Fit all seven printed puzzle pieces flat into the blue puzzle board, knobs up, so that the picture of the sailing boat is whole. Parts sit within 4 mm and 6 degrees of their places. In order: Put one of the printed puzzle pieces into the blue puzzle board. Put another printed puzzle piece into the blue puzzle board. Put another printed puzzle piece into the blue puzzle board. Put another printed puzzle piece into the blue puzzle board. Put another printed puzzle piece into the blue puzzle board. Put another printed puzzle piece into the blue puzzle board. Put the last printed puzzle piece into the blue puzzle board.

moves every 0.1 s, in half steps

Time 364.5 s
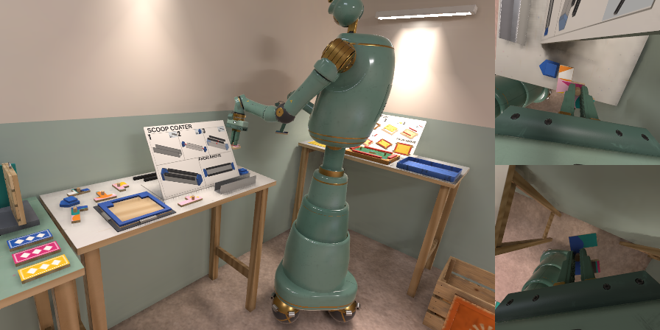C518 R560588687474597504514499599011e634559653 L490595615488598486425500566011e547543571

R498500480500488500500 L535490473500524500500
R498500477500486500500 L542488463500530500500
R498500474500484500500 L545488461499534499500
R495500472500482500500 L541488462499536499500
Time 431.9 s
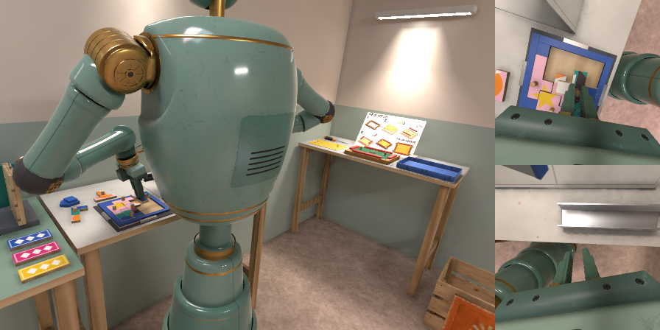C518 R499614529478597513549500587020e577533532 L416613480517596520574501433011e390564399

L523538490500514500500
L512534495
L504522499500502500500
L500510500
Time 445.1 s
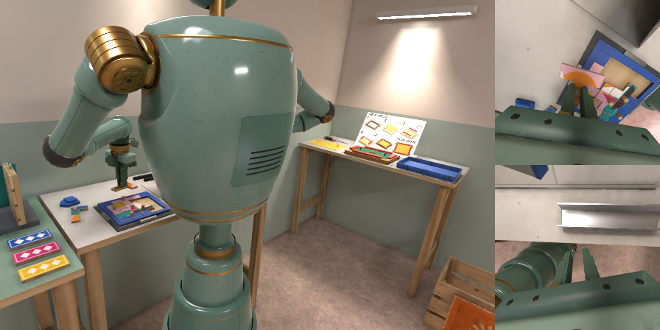C518 R499614529478597513549500587020e577533532 L392612498500600500590500455011e388558426

L521500494500464500500
L521498494500464500500
L520498495500464500500
L521500494499464499500
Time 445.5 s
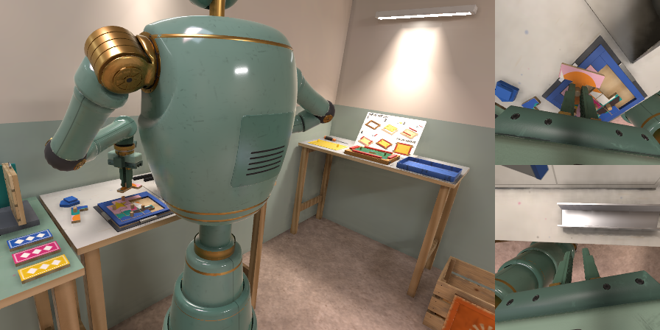C518 R499614529478597513549500587020e577533532 L397612497499600500598501482011e390559425

L521500494499464499500
L521500494500462500500
L520500492500462500500
L521500494500464500500
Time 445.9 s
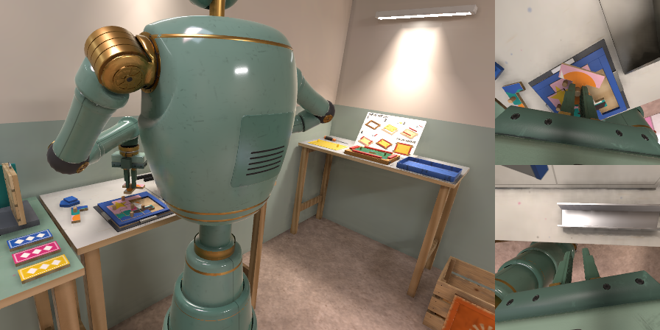C518 R499614529478597513549500587020e577533532 L401612496500600500600500510011e392561424

L523500492500464500500
L520500492500464500500
L520502492500464500500
L521502494500464500500
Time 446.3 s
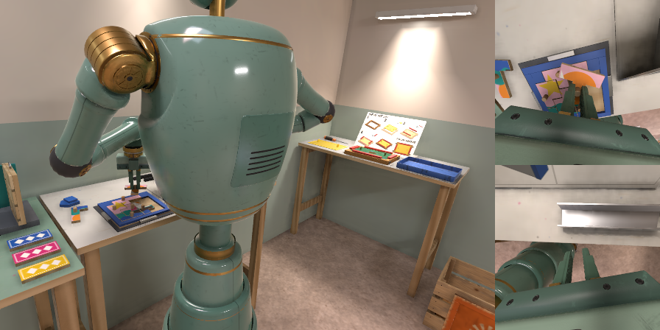C518 R499614529478597513549500587020e577533532 L406613494500600500593500536011e394563423

L520502492500464500500
L519504494500464500500
L519508494500464500500
L519512494500464500500
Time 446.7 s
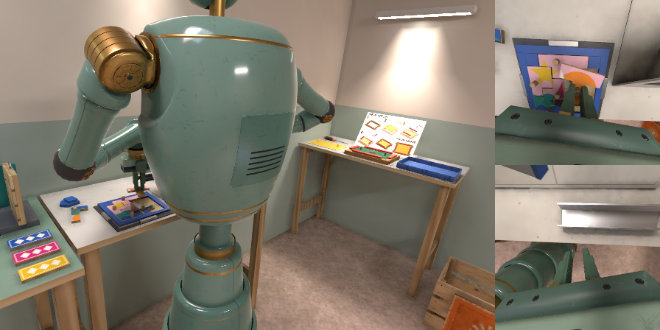C518 R499614529478597513549500587020e577533532 L410614493499600500580501560011e397565422

L514522495500468500500
L510530496500474500500
L506528497500484500500
L501520499500492500500
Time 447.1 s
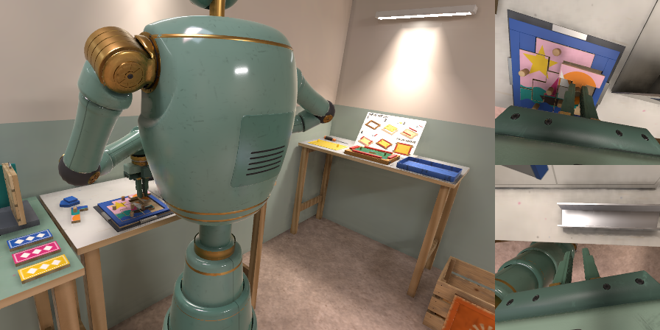C518 R499614529478597513549500587020e577533532 L412619492499600499566501575011e400567421

L500510500
L500504500
hold
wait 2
L501500499500498500500
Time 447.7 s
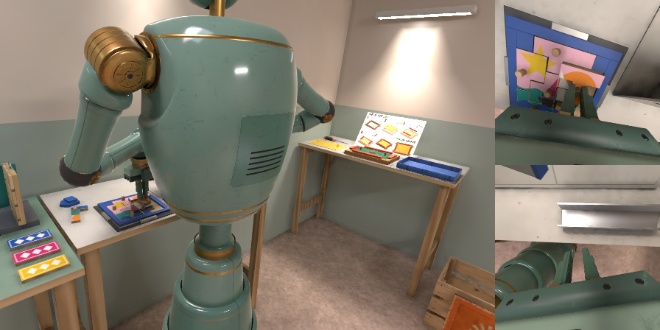C518 R499614529478597513549500587020e577533532 L412621492499600499566501575011e400567421

hold
L501500501
L501502501
L501502501
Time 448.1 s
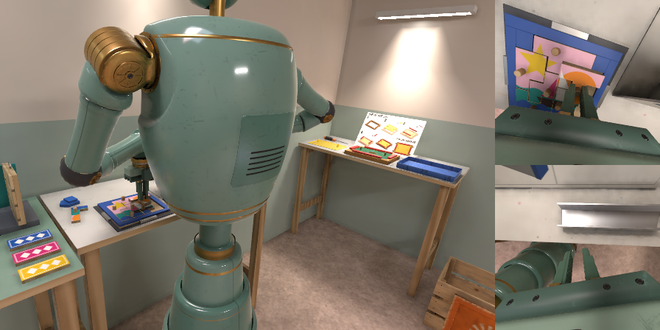C518 R499614529478597513549500587020e577533532 L413621492499600499565501576011e401567421

L501502501
L500502500
L500502500
L500504497
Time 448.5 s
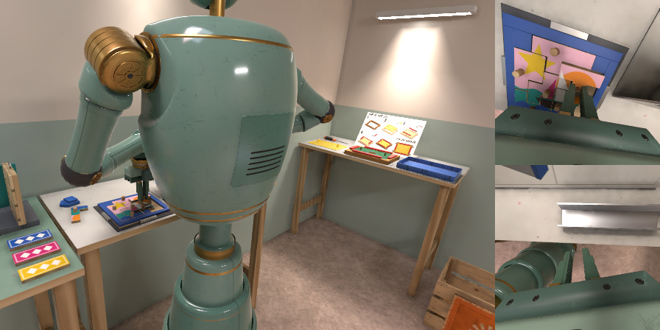C518 R499614529478597513549500587020e577533532 L413622492499600499565501576011e401568421

hold
L499502499
L500502500
L500504500
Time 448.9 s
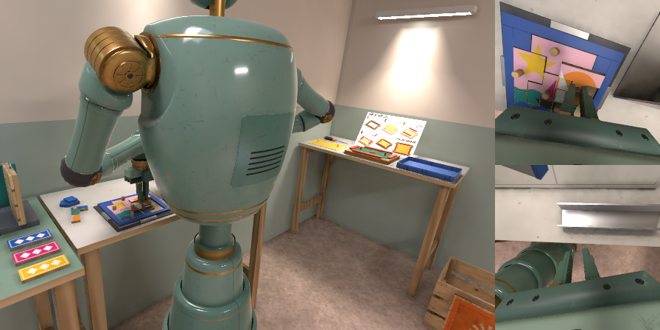C518 R499614529478597513549500587020e577533532 L413623492500600499565501576011e401568421

hold
L500502500
L500502500
L500504500
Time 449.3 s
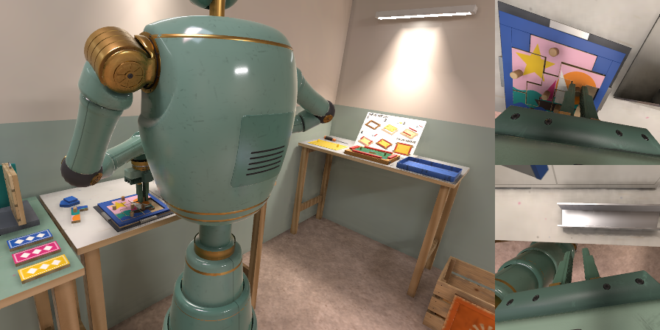C518 R499614529478597513549500587020e577533532 L413623492499600499565501576011e401568421

hold
L500502500
L500502500
hold
L500500500
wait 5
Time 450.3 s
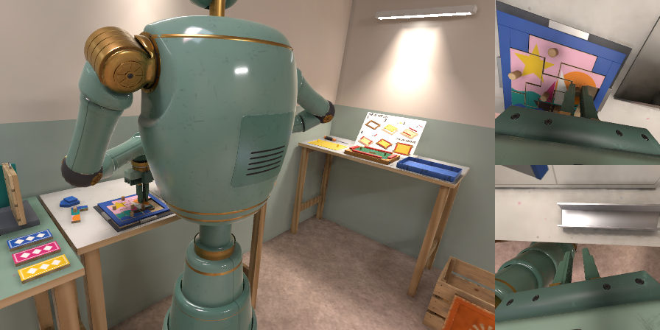C518 R499614529478597513549500587020e577533532 L413624492500600499565501576011e401568421

L501500499500500500514
L501500499500500500509
hold
hold
hold
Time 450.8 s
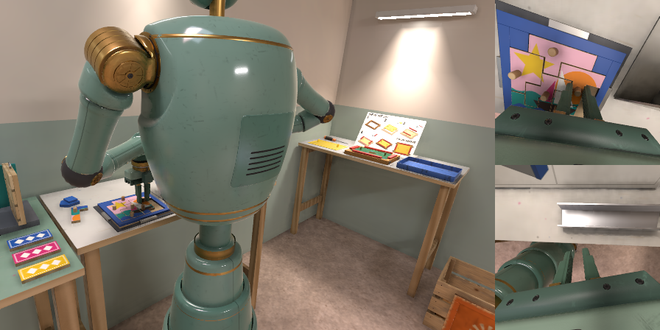C518 R499614529478597513549500587020e577533532 L413624492500600499565501576020e401568421

L500496500
L500492500500500500506
L500488500
L499484499
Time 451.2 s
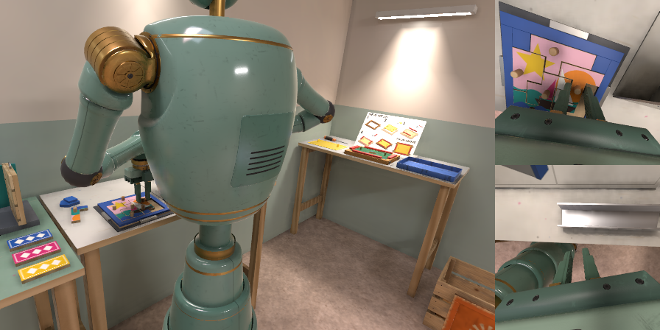C518 R499614529478597513549500587020e577533532 L413622492500600500565501576026e401568421

L496472498500498500500
L490458495500494500500
L476460489500484500500
L458474479500472500500
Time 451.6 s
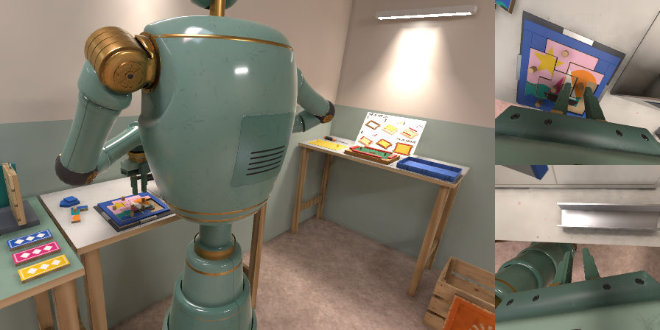C518 R499614529478597513549500587020e577533532 L409615491499600500558500581026e398567420

L449488474500466500500
L446496474500464500500
L446500474500464500500
L444500472500464500500
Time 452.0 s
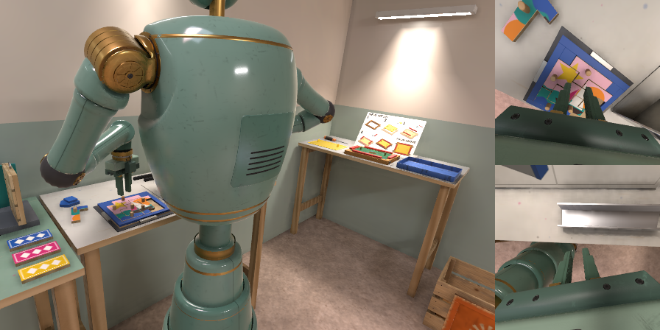C518 R499614529478597513549500587020e577533532 L397614485500600500534500594026e394565414

L444498472500464500500
L444498472499464501500
L446500474499462501500
L446500474500462500500
